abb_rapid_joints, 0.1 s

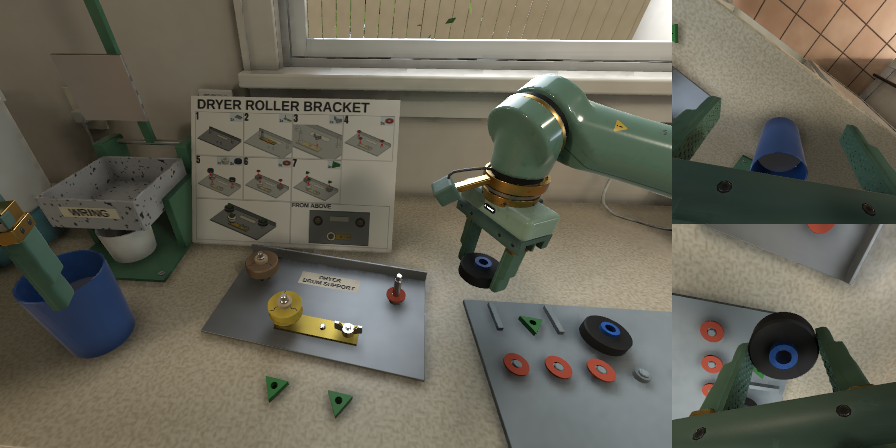R joints 102 70 -80 119 -127 125 -86, 421 -330 1011, -1 0 -100, 100 3 -1, 57. L joints 132 47 -94 113 160 -123 110, 417 201 1125, 0 0 -100, 0 100 0, 110. Torso joints 275. Base. Head -18 36. Camera 175 -27 1326, 77 -25 -59, -31 -95 0
T_ROB_R: MoveAbsJ [102.4,70.1,-80.0,118.9,-127.3,125.5,-86.3], vmax, fine, tool0;
T_ROB_R: g_MoveTo 57.2;
T_ROB_L: MoveAbsJ [131.8,47.3,-94.1,112.9,160.1,-123.1,109.9], vmax, fine, tool0;
T_ROB_L: g_MoveTo 110.0;
Set_torso [275.3];
Set_base [0.0,0.0,0.0];
Set_head [-18.1,36.1];

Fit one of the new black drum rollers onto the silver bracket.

T_ROB_R: MoveAbsJ [103.8,62.1,-81.9,115.5,-126.3,123.4,-88.0], vmax, fine, tool0;
T_ROB_R: g_MoveTo 47.2;
T_ROB_L: MoveAbsJ [131.7,47.3,-94.1,112.9,160.0,-123.1,109.8], vmax, fine, tool0;
